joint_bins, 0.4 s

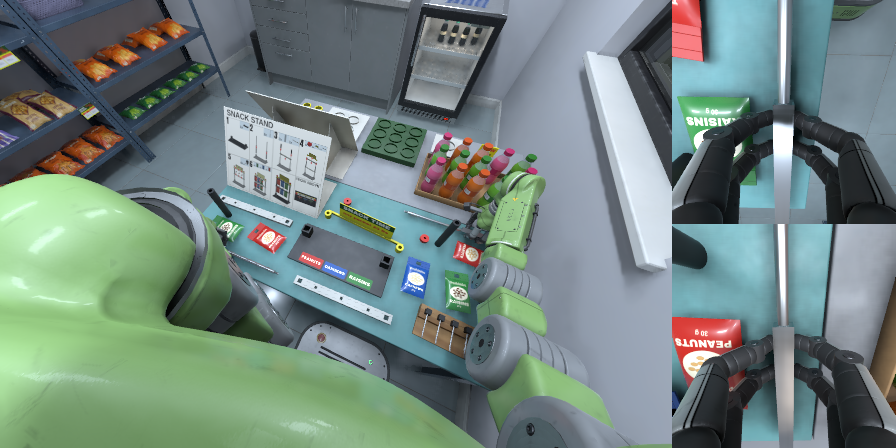R joints 7 41 9 46 141 117 133, 646 -269 19, 0 0 -100, 100 0 0, 13, tips 18 -14 145, 18 15 146, -18 15 146, -18 -14 146. L joints 67 -12 43 80 57 -143 -10, 235 547 20, 1 0 -100, -100 1 -1, 13, tips 18 13 146, 18 -15 146, -18 -15 145, -18 14 145. Torso joints 651. Base. Camera 96 28 732, 47 21 -86, 40 -92 0

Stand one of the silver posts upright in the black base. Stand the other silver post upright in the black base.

128 128 127 130 127 130 127 0 128 128 128 128 128 128 128 128 128 128 128 128 128 128 128 129 129 126 129 0 128 128 128 128 128 128 128 128 128 128 128 128 158 128 128 128
